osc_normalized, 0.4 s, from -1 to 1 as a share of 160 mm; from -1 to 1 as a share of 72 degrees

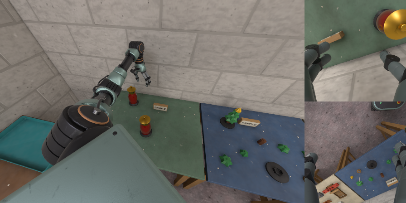R 342 -463 498, 0 0 -100, 0 100 0, 126, tips 0 -75 146, 12 74 147, -12 74 147. L 499 591 253, 1 -12 -99, -13 98 -12, 84, tips 0 51 145, 12 -50 147, -12 -50 147. Base. Head 47 47. Camera 108 59 740, 46 51 -73, 74 -68 0

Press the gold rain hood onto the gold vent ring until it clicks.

[-0.002, 0.000, 0.001, 0.000, 0.000, 0.000, -1.00, 0.000, 0.000, 0.000, 0.000, 0.000, 0.000, 0.000, 0.000, 0.000, 0.001, -0.004, 0.006, 0.000, 0.000, 0.000, -0.35, 0.000, 0.000, 0.000, 0.000, 0.000, 0.000, 0.000, 0.000, 0.000, 0.000, 0.000, 0.000, 0.000, 0.000]
